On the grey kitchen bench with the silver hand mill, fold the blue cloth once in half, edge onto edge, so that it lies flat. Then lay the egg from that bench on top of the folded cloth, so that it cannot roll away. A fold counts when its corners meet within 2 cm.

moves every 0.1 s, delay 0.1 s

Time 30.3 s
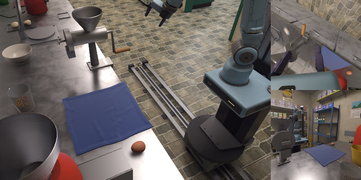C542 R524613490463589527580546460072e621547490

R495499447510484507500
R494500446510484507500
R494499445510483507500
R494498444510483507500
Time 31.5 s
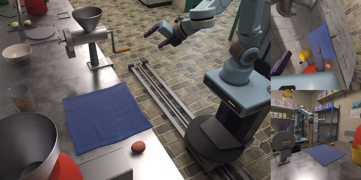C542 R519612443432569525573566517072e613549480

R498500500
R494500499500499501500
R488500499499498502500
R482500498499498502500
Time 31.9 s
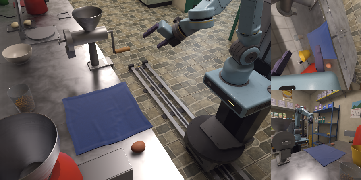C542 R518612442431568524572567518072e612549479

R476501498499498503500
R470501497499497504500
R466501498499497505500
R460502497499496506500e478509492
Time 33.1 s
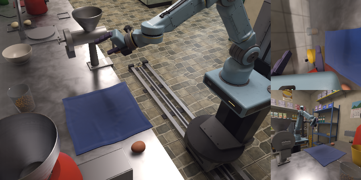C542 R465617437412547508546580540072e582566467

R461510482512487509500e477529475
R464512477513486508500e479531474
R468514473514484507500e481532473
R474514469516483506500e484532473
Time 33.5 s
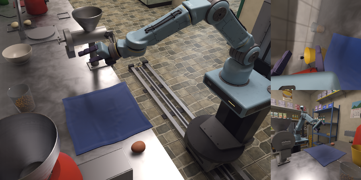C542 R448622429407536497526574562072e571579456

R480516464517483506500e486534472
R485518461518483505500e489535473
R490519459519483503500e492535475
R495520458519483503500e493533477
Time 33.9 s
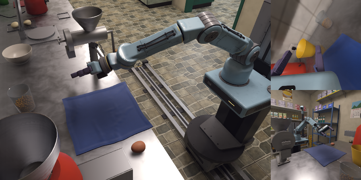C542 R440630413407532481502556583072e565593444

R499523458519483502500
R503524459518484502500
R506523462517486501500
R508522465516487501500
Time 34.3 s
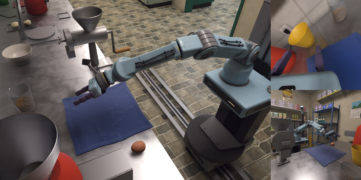C542 R440640395412537469479530593072e563607435

R509521468515489501500
R509519473513490501500
R509518477511492500500
R508515483509494500500
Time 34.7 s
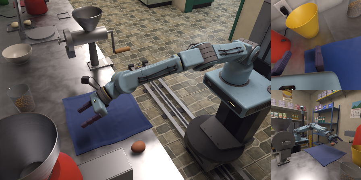C542 R444649382417543464464509593072e563617429

R507510486507495500500
R504506492505497500500
R502503496
R501502498500499500500
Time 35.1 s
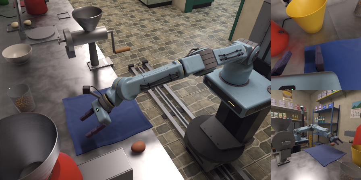C542 R447653377419547464459500591072e563621426

hold
hold
hold
hold
R500512495500500500460
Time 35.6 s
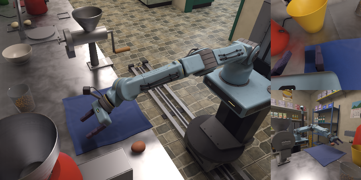C542 R447653376420547463458500591072e563621426

R499523489500500500460
R499529486500500500460
R499528486500500500465
R499526487
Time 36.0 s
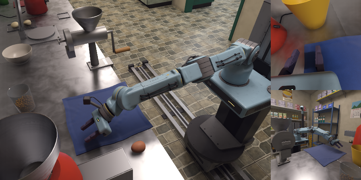C542 R447663372420547463458500591041e562629425

R498527488
R499523492
R500520497
R500512499
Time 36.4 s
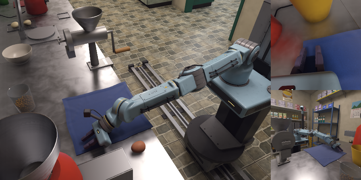C542 R446674368420547463458500591026e558644427

R500508501
R500507501
R500507500501500499496
hold
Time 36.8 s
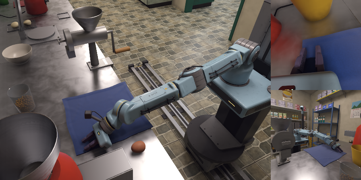C542 R447675368420546462458501591026e558645427

hold
hold
R500506501501500499495
hold
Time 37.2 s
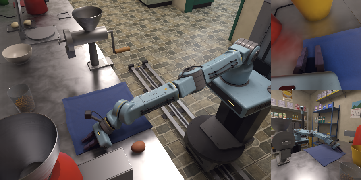C542 R447675367420546462458501591021e558646427

R500506501501501499495
hold
R500506501501500499496
hold
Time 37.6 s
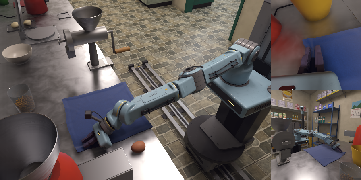C542 R447675367419546463458500591012e558646427

R500505501501500499497
hold
R500505501501500499494
hold
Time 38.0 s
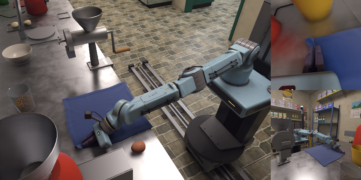C542 R447675367419546463458500591005e558646427

hold
hold
hold
hold
R496487513
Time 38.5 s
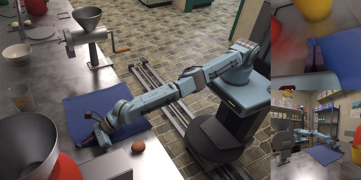C542 R447675367420546463458500591003e558646427

R492471525
R491463533
R488467538
R485473542
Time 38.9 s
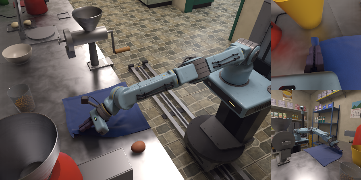C542 R443663379420547463458500591003e559632428

R483479546
R481490548
R479503546
R478514544
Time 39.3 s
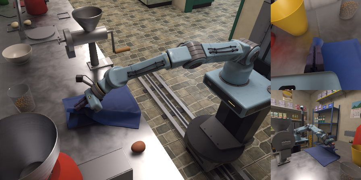C542 R435656399420547463458500591003e555621438

R479521541
R481524537
R483525532
R489517521
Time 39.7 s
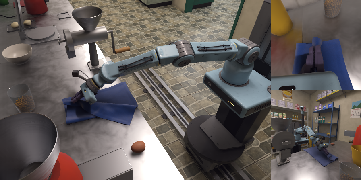C542 R426666416420547463458500591003e547627450

R496506507
hold
hold
R500501500
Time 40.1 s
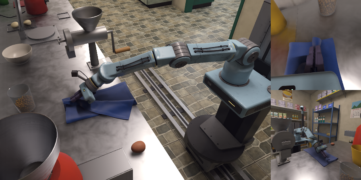C542 R424669420420547463458500591003e544631454

hold
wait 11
R496506503
R493510505500500500510
R495509504500500500509
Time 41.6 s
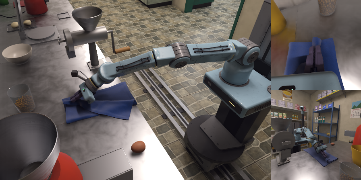C542 R424669420420547463458500591003e544633455

hold
hold
R499500500500500500508
R500498500
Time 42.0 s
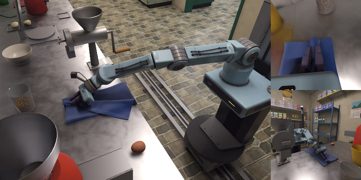C542 R423672421420547463458500591012e543637456

R501495501500500500512
R507485501
R514475500500501499500
R521471498500503498500
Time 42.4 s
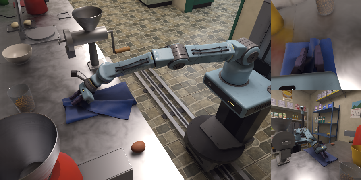C542 R423669422420547463458500591026e544632456

R529481494500507496500
R536489492501511495500
R542493489501513493500
R545496489501515492500
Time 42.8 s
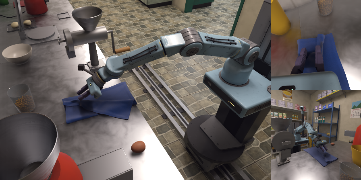C542 R436659420419551471467502595026e554610447

R546497489501516492500
R545496489501516493500
R544496489501516493500
R546496487501517492500
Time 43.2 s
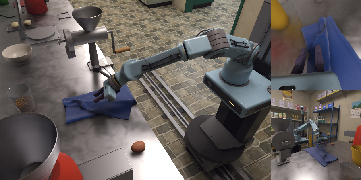C542 R455658414421560489489504599026e573602426

R546498487501517492500
R545501487501517492500
R541508487501517492500
R537515487502517492500
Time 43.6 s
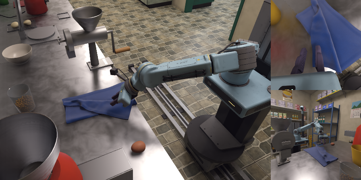C542 R475657409428569507513503599026e592607408

R524513491502511495500
R510505496501505498500
hold
hold
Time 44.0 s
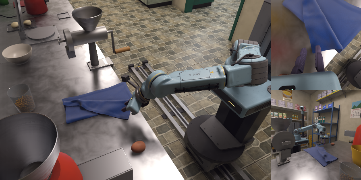C542 R486661405436574520530500596026e600613402

hold
hold
R500500499
R500501498
hold
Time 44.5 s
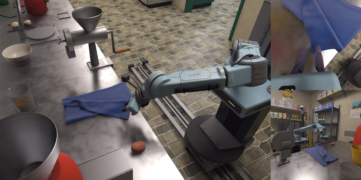C542 R486661405436574520530500595026e600613402

hold
hold
R499510503500497500500
R499521506500495500500
R499526508500495500500
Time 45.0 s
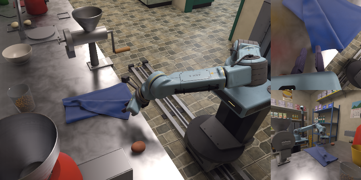C542 R486663405436574519528500596026e599614402

R499524507500495500500
R499522505
R500519501
R500514500
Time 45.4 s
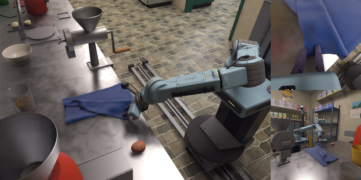C542 R485674408435574515522500598026e598615402

R501509500
R500510500500499499496
hold
R500509500501500498492
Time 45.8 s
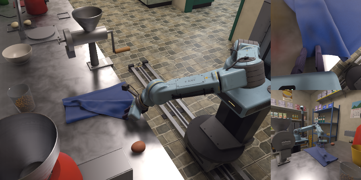C542 R485676408434573514521501598025e598616402

hold
hold
hold
R500509500501500498495
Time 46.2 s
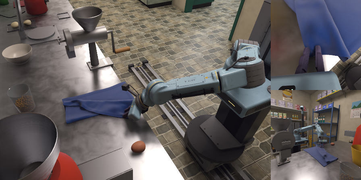C542 R485676408434573514521501598018e598616402

hold
hold
hold
R500509500501500498495
hold
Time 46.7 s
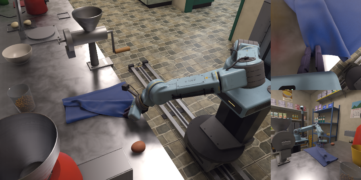C542 R485676408434573514521501598014e598616402

R500508500
hold
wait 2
R500508500500500498503
hold
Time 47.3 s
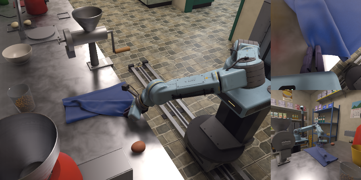C542 R485676408434574514521501598010e598616401

R500508500500500499497
R500508500501500499500
hold
hold
